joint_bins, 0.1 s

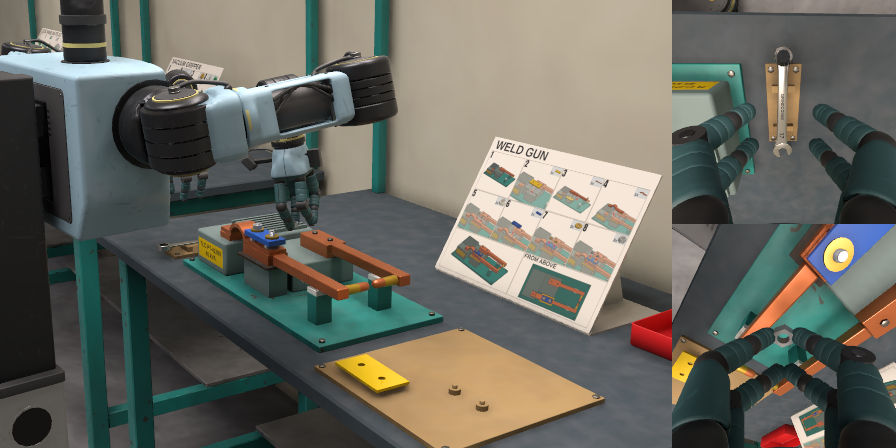R joints 99 14 -101 98 -90 87 -133, 434 -9 164, 11 -13 -99, 81 59 1, 12, tips 19 -14 131, 19 14 131, -19 7 128, -19 -6 128. L joints 107 79 -116 101 -91 79 106, 449 425 130, 3 3 -100, 11 99 3, 49, tips 19 33 131, 19 -32 131, -19 -32 131, -19 33 131. Torso joints 765. Base. Camera -524 -1290 611, 60 75 -27, 78 -63 1

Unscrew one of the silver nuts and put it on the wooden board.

129 146 126 139 129 130 149 0 128 130 128 128 126 127 128 126 128 128 130 128 128 128 128 128 128 128 128 113 128 128 128 128 128 128 128 128 128 128 128 128 128 128 128 128
